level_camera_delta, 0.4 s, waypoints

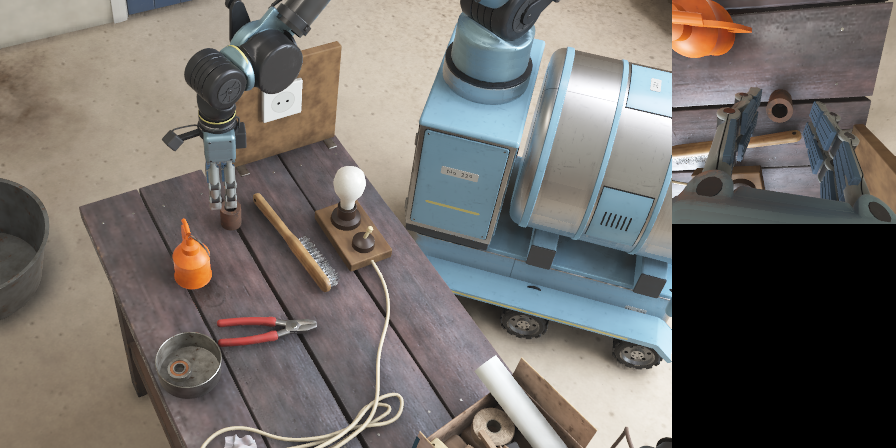R -140 1170 1124, 0 100 0, -18 0 98, 59. Camera 1271, 5 75 66, 100 -6 0

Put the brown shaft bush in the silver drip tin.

R502546498501500501492
